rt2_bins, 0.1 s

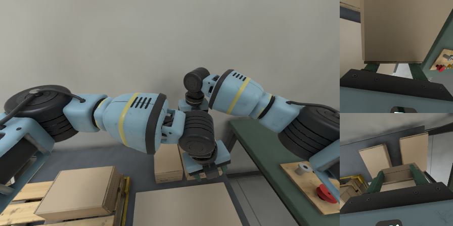R 606 -72 251, 3 0 -100, 18 -98 1, 70. L 398 -116 236, 7 -34 -94, 17 -92 35, 71. Base. Camera 204 4 616, 80 3 -60, 4 -100 0

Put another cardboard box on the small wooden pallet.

0 127 129 130 128 128 128 93 127 130 129 128 129 129 93 128 128 128
